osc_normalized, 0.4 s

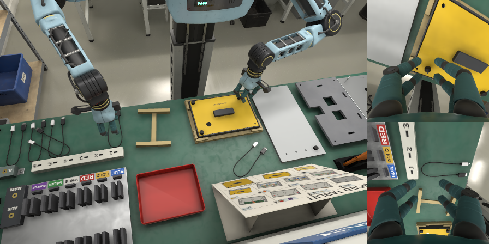R 364 -419 940, -1 0 -100, -100 1 1, 42, tips 19 -30 131, 19 29 131, -19 29 131, -19 -29 131. L 287 138 882, 3 1 -100, 39 -92 0, 24, tips 19 20 131, 19 -20 131, -19 -20 131, -19 20 131. Base. Camera 797 -282 1631, -49 15 -86, 22 98 5

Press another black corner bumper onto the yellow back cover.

[0.000, 0.000, 0.000, 0.000, 0.000, 0.000, 0.24, 0.000, 0.000, 0.000, 0.000, 0.000, 0.000, 0.000, 0.000, 0.000, 0.000, 0.000, 0.000, 0.001, 0.001, -0.068, 0.002, 0.002, 0.017, 0.58, 0.000, 0.000, 0.000, 0.000, 0.000, 0.000, 0.000, 0.000, 0.000, 0.000, 0.000, 0.000, 0.000, 0.000, 0.000]
